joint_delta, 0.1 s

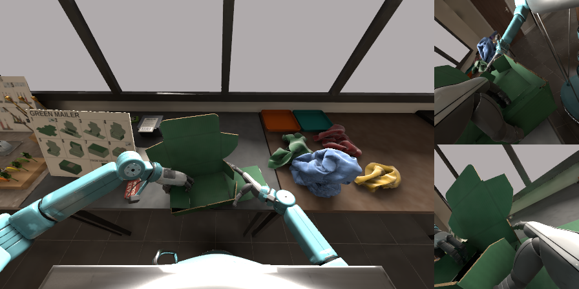R joints 1 14 -17 83 105 -44 -22, 392 -42 882, -11 97 -23, 99 12 5, 96, tips 14 -37 105, 25 133 107, 4 153 102. L joints 29 48 -49 113 69 -59 -34, 360 145 902, 1 -1 -100, -21 98 -1, 51, tips 14 -6 124, 21 -71 125, 4 -73 125. Torso joints 399. Base. Head 0 49. Camera 118 0 1453, 66 0 -75, 0 -100 0

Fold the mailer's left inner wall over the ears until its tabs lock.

R496497500504498507501500t501501501i500498501m500501500 L501498500500501500501485t501495500i500499500m500499500 B500500500 E501500
